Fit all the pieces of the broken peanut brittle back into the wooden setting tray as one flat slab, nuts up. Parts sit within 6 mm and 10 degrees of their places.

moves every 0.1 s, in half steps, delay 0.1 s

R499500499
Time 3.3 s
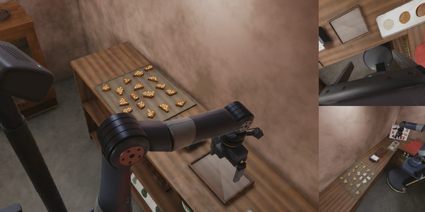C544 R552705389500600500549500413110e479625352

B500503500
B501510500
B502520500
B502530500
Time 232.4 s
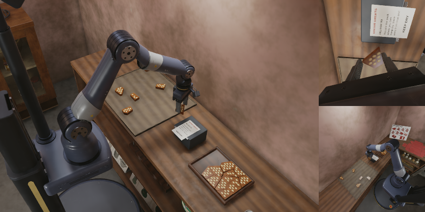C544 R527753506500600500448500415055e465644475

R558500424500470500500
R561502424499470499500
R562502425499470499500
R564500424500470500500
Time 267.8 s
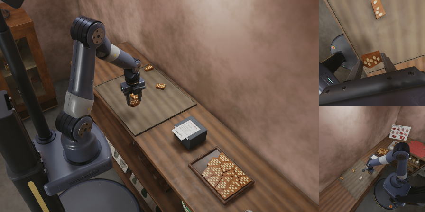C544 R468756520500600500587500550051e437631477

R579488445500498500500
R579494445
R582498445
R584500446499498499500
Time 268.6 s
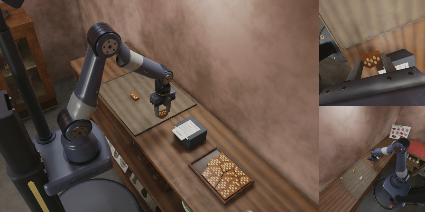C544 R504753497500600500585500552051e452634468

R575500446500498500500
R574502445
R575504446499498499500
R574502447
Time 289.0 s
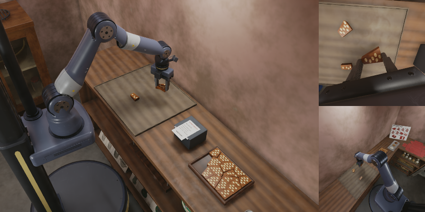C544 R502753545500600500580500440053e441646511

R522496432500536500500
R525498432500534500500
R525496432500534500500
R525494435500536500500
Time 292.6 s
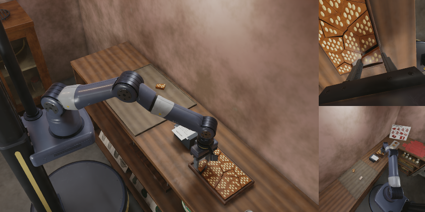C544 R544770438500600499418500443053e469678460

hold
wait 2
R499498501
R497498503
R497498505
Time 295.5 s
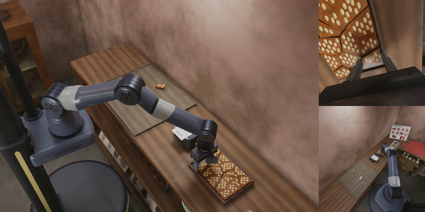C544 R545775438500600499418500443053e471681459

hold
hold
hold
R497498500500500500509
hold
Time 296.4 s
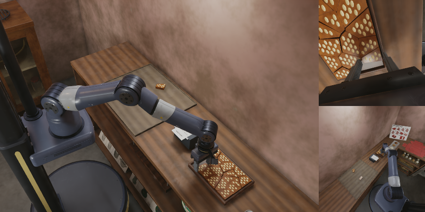C544 R545775438500600499418500443062e471682459

hold
hold
hold
R499494501
R499488501
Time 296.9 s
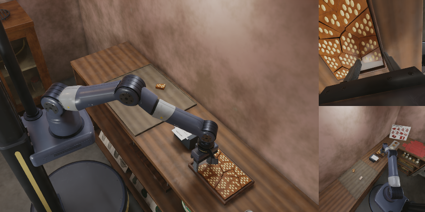C544 R545775438500600499418500443063e471682459

R497480500
R497472500500498500500
R497462503500496500500
R497456508500492500500
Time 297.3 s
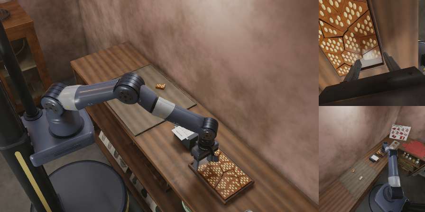C544 R545771438500600499418500442063e470680459

R492450521500486500500
R487450536500480500500
R481454554500476500500
R473462569500472500500
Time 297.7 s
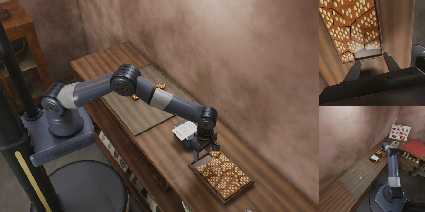C544 R543760444500600499426500433063e467672462

R471474582500468500500
R469480589500466500500
R469486586501466501500
R471490582501466501500
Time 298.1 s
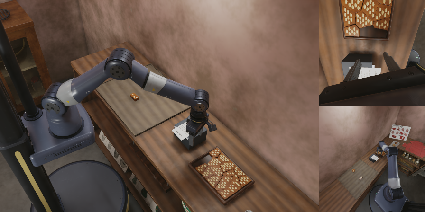C544 R537755462500600499445500417063e462661472

R471494582500464500500
R473496581500464500500
R474498579500466500500
R474498579501466501500
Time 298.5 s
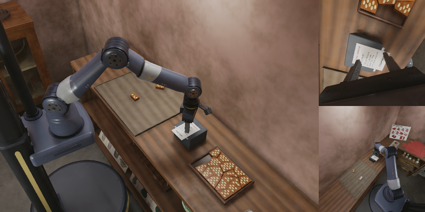C544 R532754480500600499469499405063e458655481

R476500575501464501500
R477502571500464500500
R476502569500466500500
R475500571500466500500
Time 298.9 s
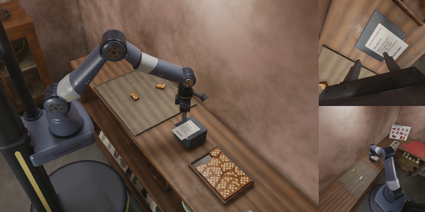C544 R526755497500600499496499400063e455652489

R472500573500464500500
R472500573501464501500
R475500571501466501500
R477500571500466500500
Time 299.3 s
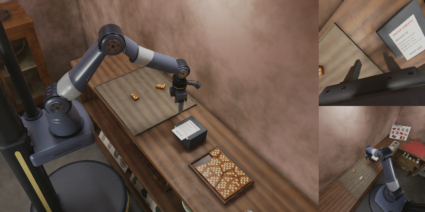C544 R521755513500600499523499403063e452650496

R476500572501466499500
R474500576503464500500
R473502578501464501500
R473504578500466500500
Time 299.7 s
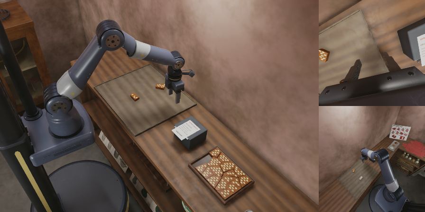C544 R516755530500600500549500413063e450650504

R473500575500466500500
R471496576500464500500
R471498579500464500500
R470502580501466501500
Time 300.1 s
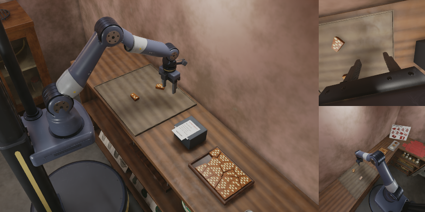C544 R510756548500600499570499429063e447651513

R470506583501466501500
R470510583501466499500
R471518579501470499500
R475524571500474500500
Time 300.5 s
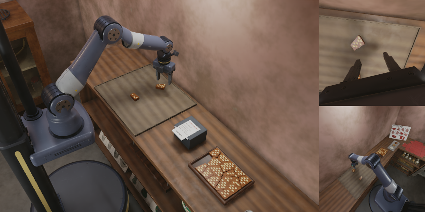C544 R503758566500600499586499450063e445655522

R480530555500478500500
R488532540501480501500
R493534525501484501500
R495534512501490499500
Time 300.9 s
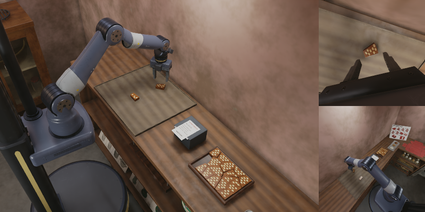C544 R500765578500600499594500465063e445661531

R497528503501494499500
R499522499
R500518497
R500516497
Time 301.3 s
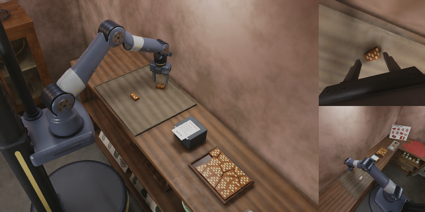C544 R499771579500600499595500469063e446665533

R500510497
R499504499
R497502497
R497502497
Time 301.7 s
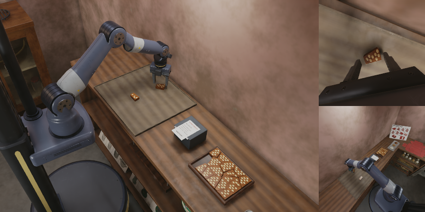C544 R499774579500600499595500468063e447666533

R499500499
hold
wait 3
R499498496
hold
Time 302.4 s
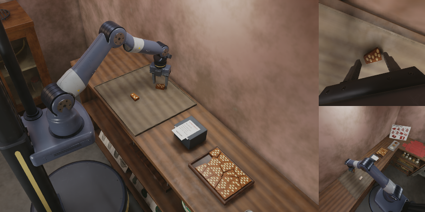C544 R499774579500600499595500468063e447666533

R500498497
R500498497
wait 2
R500500497
R500502497
R500506497
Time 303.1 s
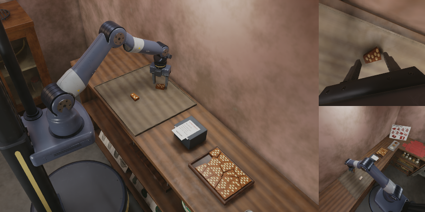C544 R499774578500600499595500468063e447666533

R500508497
R500508497
R499508496
R499506496
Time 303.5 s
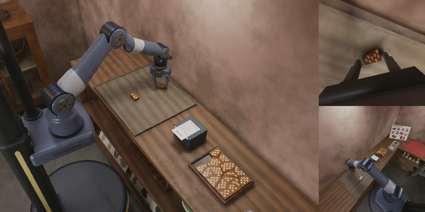C544 R499776578500600499595500468063e448667534

R499504499
R499502499
hold
R499498499500500500495
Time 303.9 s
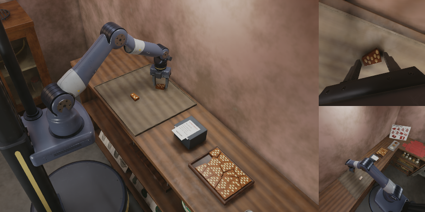C544 R499777578500600499595500468063e448668534

hold
R499498499500500500495
hold
R500498497500500500495
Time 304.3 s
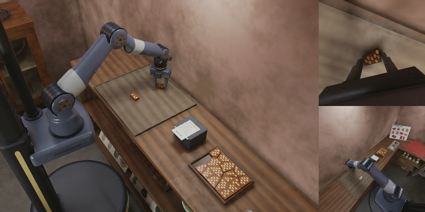C544 R499777578500600499595500468053e448668534

hold
R499500499500500500495
hold
hold
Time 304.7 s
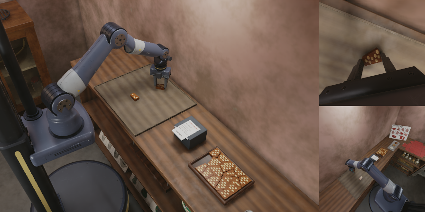C544 R499777578500600499595500468050e448668534

hold
R499498499500500500515
R499498499500500500506
hold
hold
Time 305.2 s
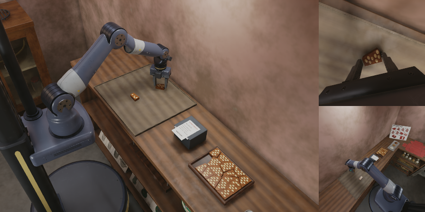C544 R499777578500600499595500468056e448668534

R500500497
R500502497
hold
R500500500
hold
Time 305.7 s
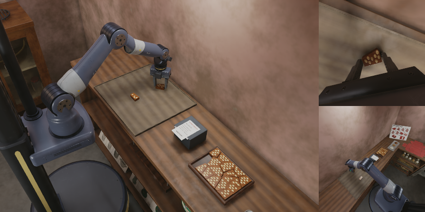C544 R499778578500600499595500468056e448668534

R499498499
R499498499501500499495
hold
R499498499500500500495
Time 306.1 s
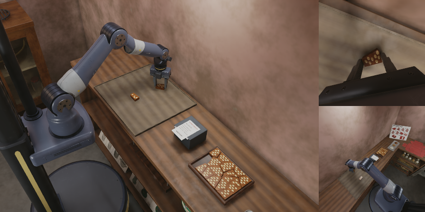C544 R499778578500600499595499468050e448668534

hold
R500498497500500500495
hold
hold
hold
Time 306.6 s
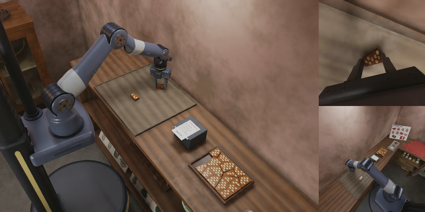C544 R499778578500600499595499468049e448668534

R499494499
R499490499
R499480499
R499472499
R499462496500502500500
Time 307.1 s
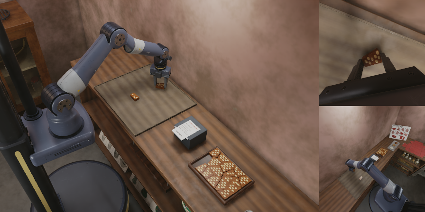C544 R499776578500600499595499468049e448667534

R499452493500506500500
R505444482500512500500
R512440468500520500500
R521444452501526501500
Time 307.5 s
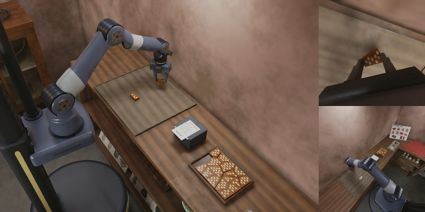C544 R500766577501600499593499464049e445662531

R529452437500530500500
R533466425500532500500
R532478421500534500500
R530484420500536500500
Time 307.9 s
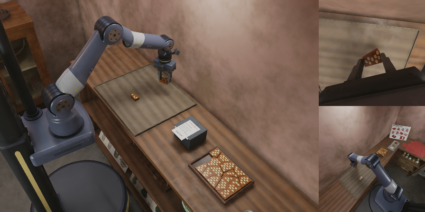C544 R506756564500600500583500444049e446655522

R529486421500536500500
R527492422500534500500
R529494424499534499500
R529498424499536499500
